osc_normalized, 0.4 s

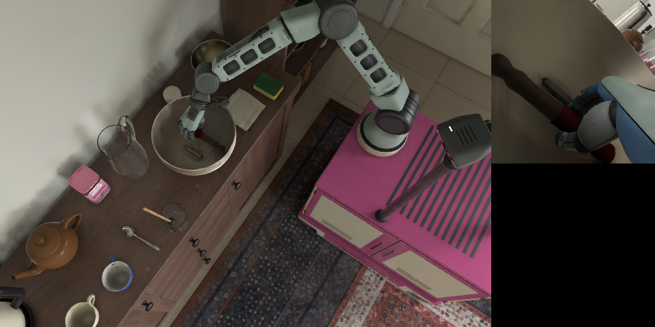R 793 410 43, 0 0 -100, 0 100 0, 24, tips 13 21 105, 18 58 105, 4 58 105, -11 58 102, -23 59 92. Camera 311 805 1267, 21 -30 -93, -82 -57 0

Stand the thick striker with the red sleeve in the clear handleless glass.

[0.000, 0.000, 0.000, 0.000, 0.000, 0.000, 0.89, 0.003, 0.072, -0.022, -0.003, -0.028, -0.008, 0.000, -0.009, -0.004, 0.000, -0.014, 0.001, 0.000, -0.020, 0.000]
